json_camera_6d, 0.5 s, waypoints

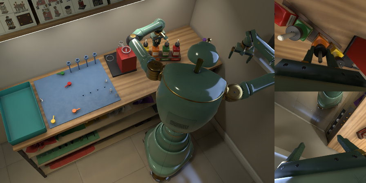R 693 -223 1700, -4 55 83, -95 -29 15, 110. L 157 -393 2044, -4 55 84, -89 36 -28, 38. Base. Camera 2451, 4 -55 -83
{"right": {"position": [0.693, -0.223, 1.700], "rotation": [-0.324, 0.782, -0.532, -0.945, -0.290, 0.150], "gripper": 0.110}, "left": {"position": [0.157, -0.393, 2.044], "rotation": [0.457, 0.754, -0.471, -0.888, 0.361, -0.283], "gripper": 0.038}, "base": [0.000, 0.000, 0.000]}

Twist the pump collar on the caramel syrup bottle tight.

{"right": {"position": [0.693, -0.223, 1.700], "rotation": [-0.324, 0.782, -0.532, -0.945, -0.290, 0.150], "gripper": 0.110}, "left": {"position": [0.158, -0.392, 2.044], "rotation": [-0.598, 0.656, -0.461, -0.801, -0.517, 0.303], "gripper": 0.030}, "base": [0.000, 0.000, 0.000]}
